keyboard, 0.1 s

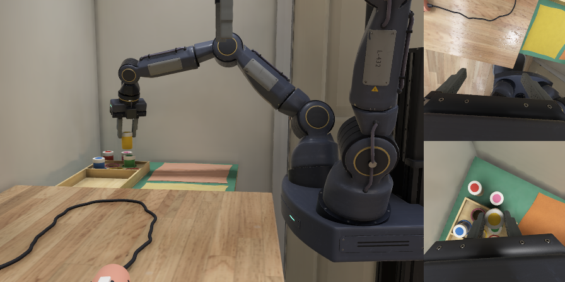R -287 233 1450, -14 94 31, 91 0 42, 37. L 21 -55 828, 0 100 0, -5 0 100, 110. Base. Camera 362, 0 17 98, 100 0 0

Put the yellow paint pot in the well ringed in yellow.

R> a5 f1 s20 q3 x6
